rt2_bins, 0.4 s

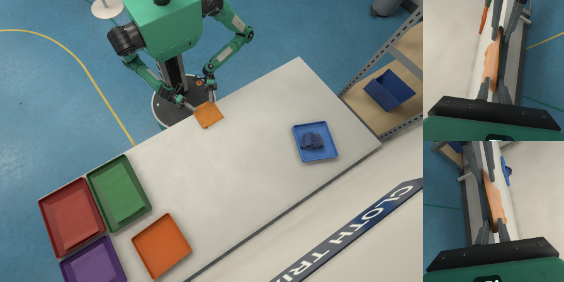R 394 -68 788, 85 47 -24, 28 0 96, 19. L 394 47 787, 85 -46 -25, -28 0 -96, 19. Base. Camera 1022 -309 2015, -31 17 -94, 52 85 -1

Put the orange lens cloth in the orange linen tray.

0 127 128 127 128 128 128 241 127 128 127 127 128 128 241 128 128 128
